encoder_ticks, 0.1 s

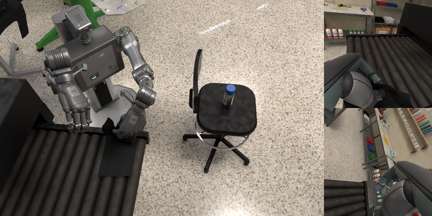R joints 119 29 32 0 -105 -20, 771 -319 1330, 14 -41 -90, 99 12 10, 35, tips 17 29 148, 25 83 149, 4 83 149, -15 84 145, -32 86 130. L joints 98 2 36 62 -95 16, 709 -182 1052, -51 -39 -77, -70 71 11, 0, tips 18 -47 147, 25 -64 149, 5 -63 148, -15 -59 144, -32 -60 130. Torso joints 459. Camera 1396 -335 2145, -48 30 -82, 61 79 -7
3400,2383,2408,2053,852,1822,35,17,29,148,25,83,149,4,83,149,-15,84,145,-32,86,130,3161,2068,2462,2753,963,2227,0,18,-47,147,25,-64,149,5,-63,148,-15,-59,144,-32,-60,130,459

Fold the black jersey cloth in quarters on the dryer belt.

3400,2383,2408,2053,852,1823,36,18,29,148,25,83,149,5,83,149,-15,84,145,-32,86,130,3154,2055,2428,2757,1058,2154,0,20,-62,142,24,-54,146,5,-60,147,-15,-59,144,-32,-60,130,459
